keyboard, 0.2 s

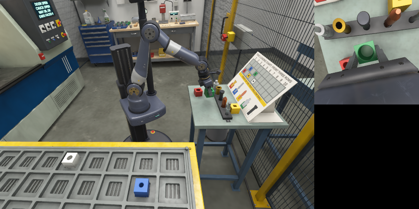R 303 595 874, 33 94 5, 10 1 -99, 50. Base. Camera 678, -5 61 79, 100 8 0

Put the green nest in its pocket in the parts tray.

> a18 r35 s22 e1 x10
